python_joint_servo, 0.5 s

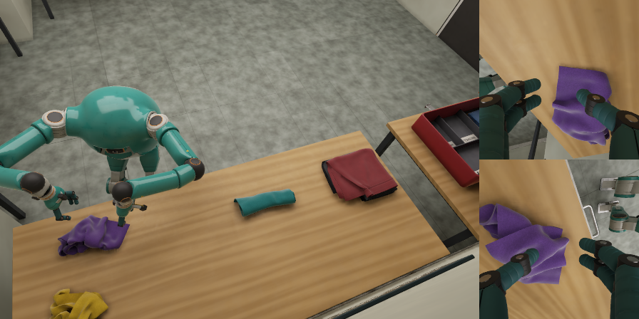R joints 124 61 -57 101 107 -100 -105, 500 -90 918, -1 17 -99, -100 4 2, 50, tips 0 -34 146, 12 33 147, -12 33 147. L joints 124 66 -59 96 109 -101 -126, 522 136 918, -4 -18 -98, 99 -15 -2, 44, tips 0 31 145, 12 -31 147, -12 -30 147. Torso joints 278. Base. Camera 1031 493 2130, -55 8 -83, 2 100 8
right.servo_j([2.160, 1.065, -0.987, 1.760, 1.868, -1.752, -1.835])
right.gripper.move(0.050)
right.move_thumb(0.000, -0.034, 0.146)
right.move_index(0.012, 0.033, 0.147)
right.move_middle(-0.012, 0.033, 0.147)
left.servo_j([2.158, 1.152, -1.030, 1.670, 1.910, -1.766, -2.193])
left.gripper.move(0.044)
left.move_thumb(0.000, 0.031, 0.145)
left.move_index(0.012, -0.031, 0.147)
left.move_middle(-0.012, -0.030, 0.147)
torso.move(0.278)
base.move(0.000, 0.000, 0.000)

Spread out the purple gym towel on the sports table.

right.servo_j([2.114, 0.996, -1.050, 1.752, 1.806, -1.684, -1.903])
right.gripper.move(0.051)
right.move_thumb(0.000, -0.035, 0.146)
right.move_middle(-0.012, 0.034, 0.147)
left.servo_j([2.108, 1.102, -1.091, 1.670, 1.856, -1.667, -2.218])
left.gripper.move(0.047)
left.move_thumb(0.000, 0.033, 0.145)
left.move_middle(-0.012, -0.031, 0.146)
torso.move(0.276)
